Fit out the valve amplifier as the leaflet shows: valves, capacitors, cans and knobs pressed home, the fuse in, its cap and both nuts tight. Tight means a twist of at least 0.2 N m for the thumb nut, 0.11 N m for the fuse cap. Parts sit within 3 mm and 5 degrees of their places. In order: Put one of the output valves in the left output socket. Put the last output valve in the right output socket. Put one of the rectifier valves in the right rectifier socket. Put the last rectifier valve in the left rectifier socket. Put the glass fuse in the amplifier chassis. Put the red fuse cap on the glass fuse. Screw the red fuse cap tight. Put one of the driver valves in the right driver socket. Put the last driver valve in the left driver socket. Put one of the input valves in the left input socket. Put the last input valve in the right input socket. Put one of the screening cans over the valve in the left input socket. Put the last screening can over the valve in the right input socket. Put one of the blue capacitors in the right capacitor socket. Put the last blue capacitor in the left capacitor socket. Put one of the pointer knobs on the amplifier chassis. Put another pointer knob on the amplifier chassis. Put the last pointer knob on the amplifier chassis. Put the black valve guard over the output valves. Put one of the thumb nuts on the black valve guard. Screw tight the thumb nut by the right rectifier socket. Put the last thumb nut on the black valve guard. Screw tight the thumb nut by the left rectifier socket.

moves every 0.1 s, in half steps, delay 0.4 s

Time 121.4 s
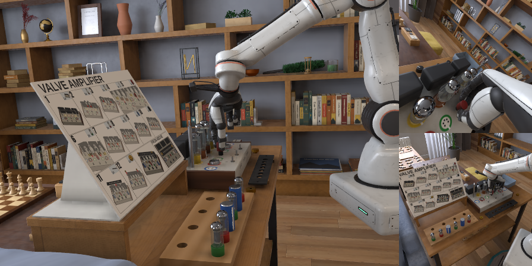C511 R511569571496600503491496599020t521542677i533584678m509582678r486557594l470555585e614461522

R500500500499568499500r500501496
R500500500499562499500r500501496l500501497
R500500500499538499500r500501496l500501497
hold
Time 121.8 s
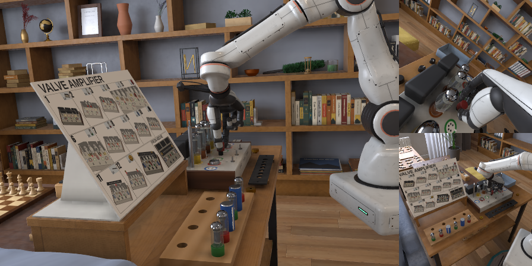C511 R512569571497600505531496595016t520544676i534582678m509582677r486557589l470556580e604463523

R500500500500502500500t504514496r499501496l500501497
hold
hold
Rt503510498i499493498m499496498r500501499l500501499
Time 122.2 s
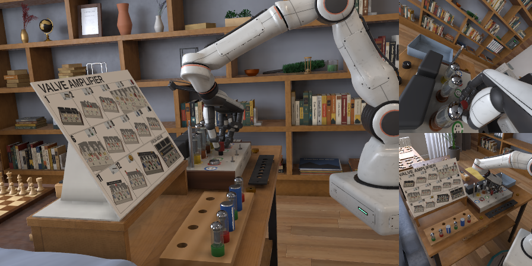C511 R513569572499600505563497578016t520544676i534582678m509582677r486558584l470557576e592468525

Rt501503499i500498499m500499499r500501500l500500501
Rt500499500i500501500m500501500r500500501
Rt500499500
Rt500498500i499502500m500502500
Rt500498500i500502500m500503500
Rt500495500i500507500m500508500r500499502l501499501
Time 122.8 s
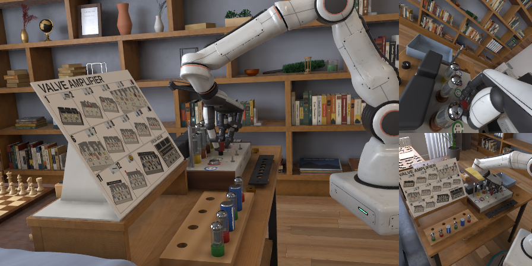C511 R513569572499600505563497578018t520544676i534582678m509583677r486559581l469559574e592468525

Rt501496500i500509499m500509500r500499503l501497504
Rt501499501i500507500m500506501r500499508l500499503
Rt501502500i500503500l500499503
Rr500499505l500500502
Rm500499500r500500503l501500502
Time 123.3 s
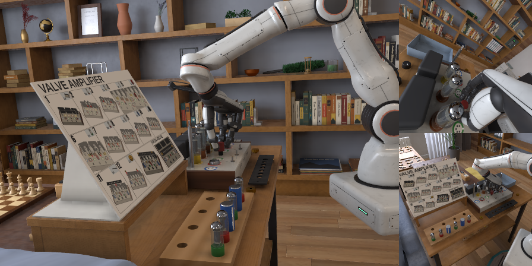C511 R513570572499600505563497578025t520540676i534586678m509587677r486558582l469558574e592468525

R501496501500492500500r500500503l501500502
R501496501500456500500l501500502
R501496501500418500500r500500502l500500502
R504496498499402501500l500500503
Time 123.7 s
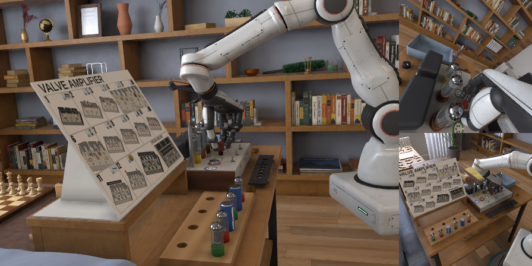C511 R513570572499600505563497578032t521540676i534593678m509593678r486556590l469556579e592468525

R503496497500404503500
R503498497500440503500
R503496500501480501500l501499501
R500498500
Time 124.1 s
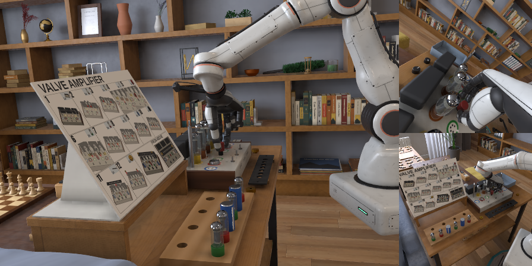C511 R512570572498600504525497597031t521540676i534593678m509592678r486557593l470556582e600464523

R500498500
Ri500499500
Rt500501500i500497500m500497500
Rt500504500i500495500m500495500
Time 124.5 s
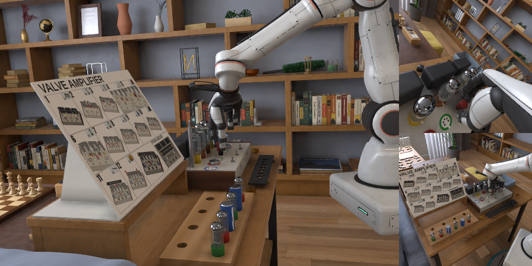C511 R511569571497600503489497599031t521540676i534593678m509592678r486557594l470555584e614461522

Ri500495500m500495500
Ri500495500m500495500
Rt500498500i500495500m500495500
Ri500495500m500495500
Ri500495500m500495500
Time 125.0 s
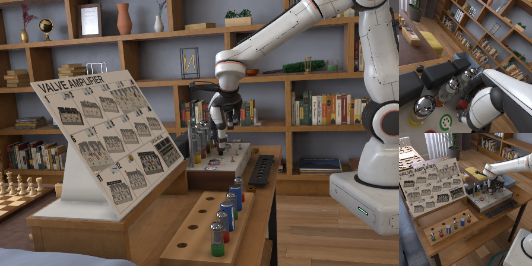C511 R511569571497600503489497599025t521543676i534589678m509589678r486557594l470555584e614461522

Rt501502500i500499499m500499499
Rt501508499i499497499m500497498r500501498l500501498
Rt501514497i499494498m499495497r500500496l500500496
Rt501514496i499493497m499493497r500500496l501500496
